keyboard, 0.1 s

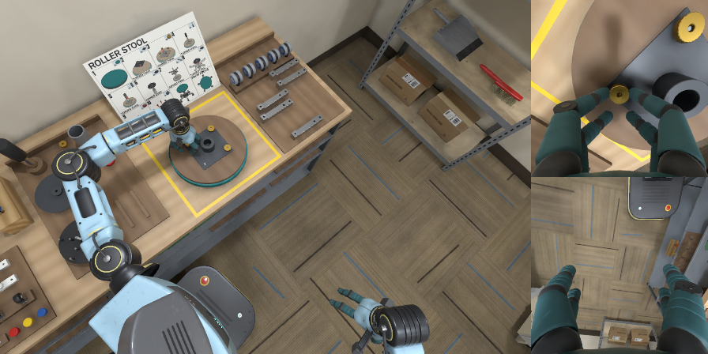R 309 813 -64, 0 100 0, -75 0 66, 112, tips 19 -66 131, 19 66 131, -19 66 131, -19 -66 131. L -202 1011 494, 0 100 0, 99 0 -11, 23, tips 19 19 131, 19 -20 131, -19 -17 131, -19 17 131. Base. Camera 1861, 8 93 35, 100 -9 0

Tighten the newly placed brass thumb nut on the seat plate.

L> a4 w2 e13 x16 thumb 0 -4 -1 index 0 2 -1 middle 0 3 -1 ring 0 -2 -1
